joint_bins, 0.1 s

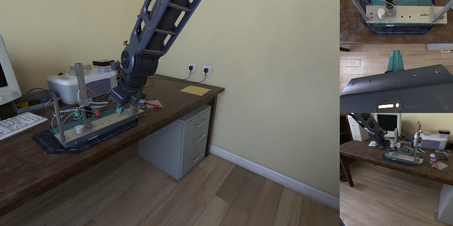R joints -50 36 -7 102 17 8 151, 746 506 187, 42 38 -83, 81 -56 15, 0. Camera 158 390 442, 90 -10 -42, -10 -100 2

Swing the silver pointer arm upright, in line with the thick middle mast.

126 135 129 120 134 124 132 0
